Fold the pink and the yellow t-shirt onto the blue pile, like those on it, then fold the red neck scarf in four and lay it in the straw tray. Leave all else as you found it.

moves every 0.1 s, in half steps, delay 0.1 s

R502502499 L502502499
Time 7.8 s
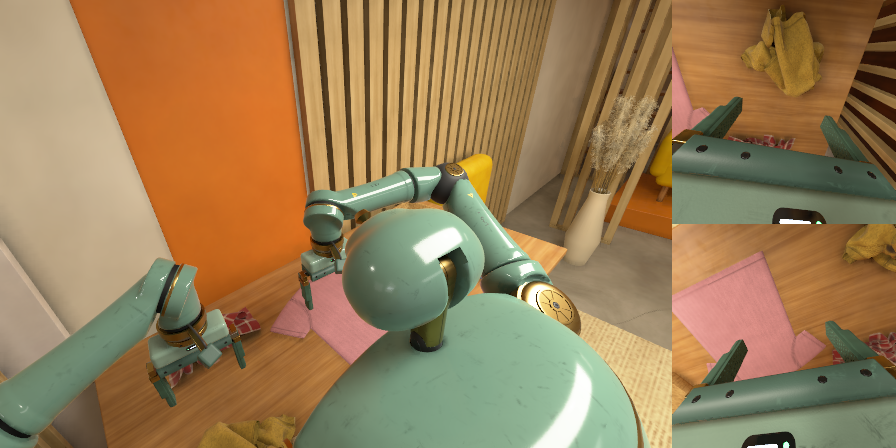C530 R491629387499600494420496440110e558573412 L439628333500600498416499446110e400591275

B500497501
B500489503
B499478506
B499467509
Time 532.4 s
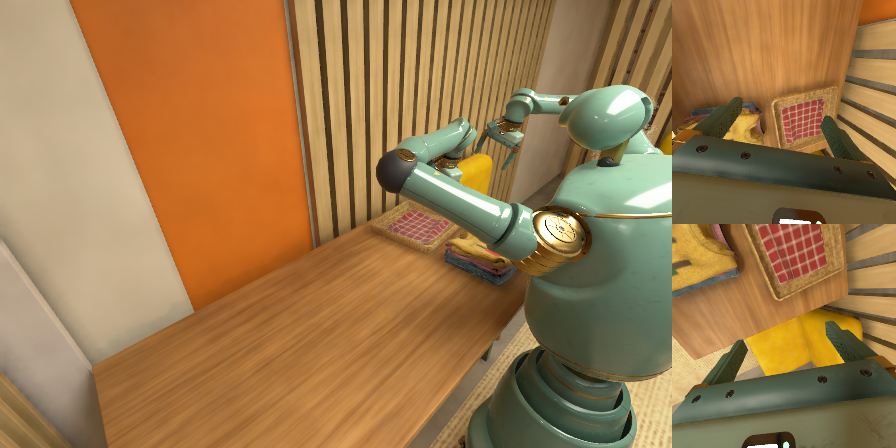C530 R638608536473594523439466572110e720564514 L564612472477594524460469586110e530561406

hold
hold
hold
hold
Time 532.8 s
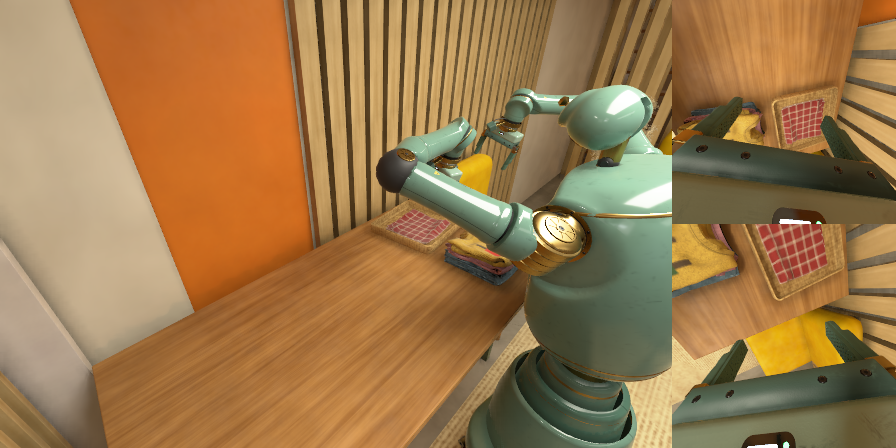C530 R638608536474594523439466572110e720564514 L564612471477594523460469586110e530561406

hold
hold
hold
hold
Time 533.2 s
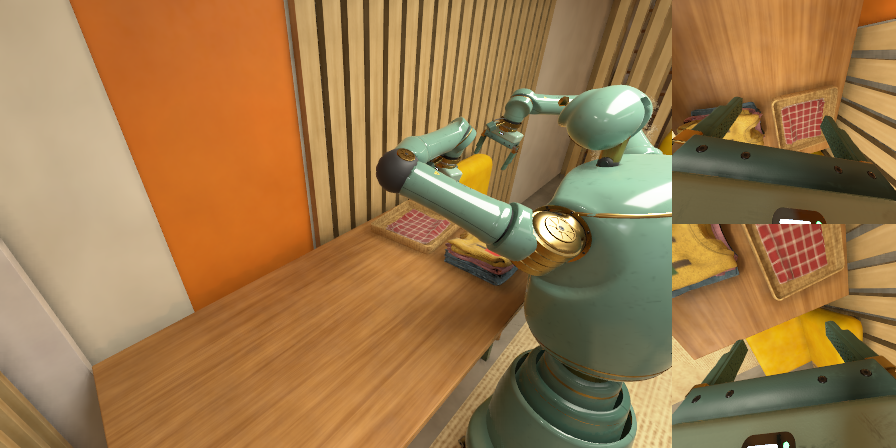C530 R638608536474594523439466572110e720564514 L564612471477594523460469586110e530561406

hold
hold
hold
hold
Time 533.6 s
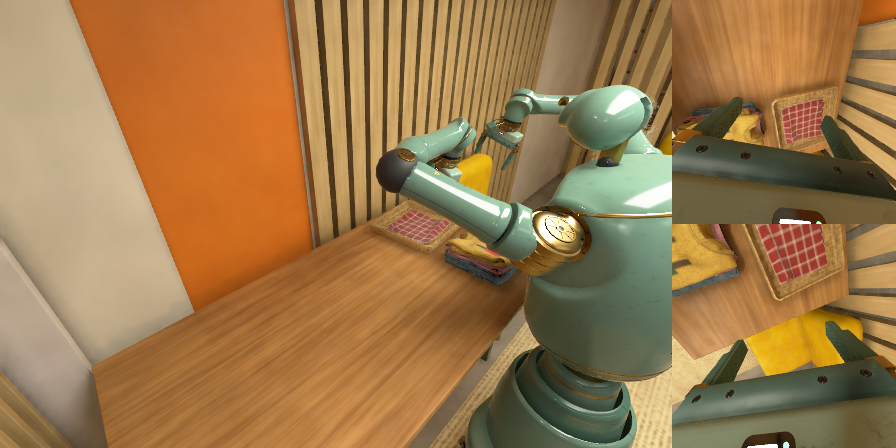C530 R638608536474594523439466572110e720564514 L564612471477594523460469586110e530561406

done
